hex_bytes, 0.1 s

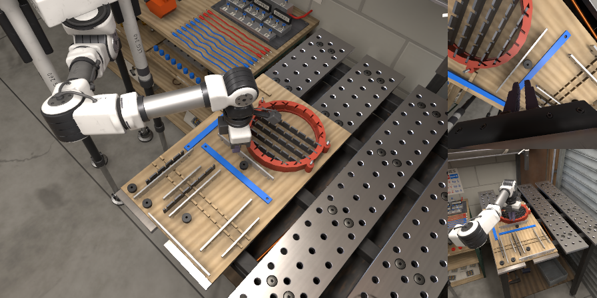R 40 759 473, 0 100 -1, 14 -1 -99, 11. Base. Camera 859, 1 85 52, 100 -1 0

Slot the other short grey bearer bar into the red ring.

6ED86A8087F78086ADE5D800800800
